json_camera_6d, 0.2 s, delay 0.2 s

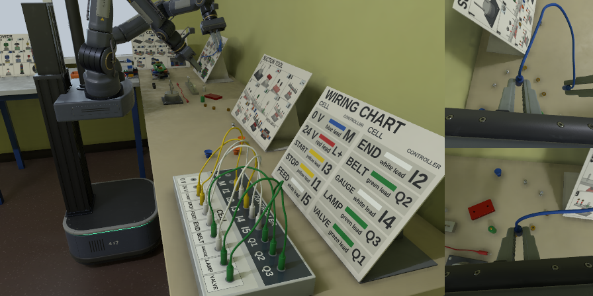R -111 -368 1485, 57 57 59, 47 37 -80, 11. L -14 -472 1488, 30 95 -4, -93 29 -23, 11. Base. Camera 1267, 0 -91 -42
{"right": {"position": [-0.111, -0.368, 1.485], "rotation": [0.673, -0.737, 0.053, 0.468, 0.370, -0.802], "gripper": 0.011}, "left": {"position": [-0.014, -0.472, 1.488], "rotation": [0.213, -0.104, -0.971, -0.929, 0.285, -0.235], "gripper": 0.011}, "base": [0.000, 0.000, 0.000]}

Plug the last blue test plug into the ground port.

{"right": {"position": [-0.113, -0.373, 1.486], "rotation": [0.670, -0.740, 0.059, 0.476, 0.367, -0.799], "gripper": 0.000}, "left": {"position": [-0.009, -0.422, 1.516], "rotation": [0.211, -0.224, -0.951, -0.952, 0.175, -0.252], "gripper": 0.000}, "base": [0.000, 0.000, 0.000]}
